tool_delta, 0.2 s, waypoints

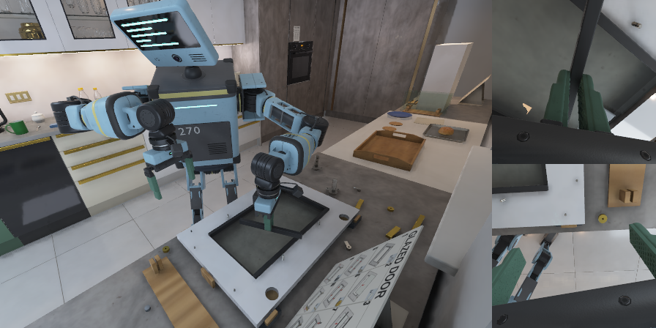R -225 348 543, 4 100 -3, -60 0 -80, 110. L 48 503 525, 2 100 -1, -39 0 -92, 11. Base. Camera 610, -2 47 88, 100 5 0

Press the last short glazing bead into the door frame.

R500500500 L465532500500500518489 B500500500
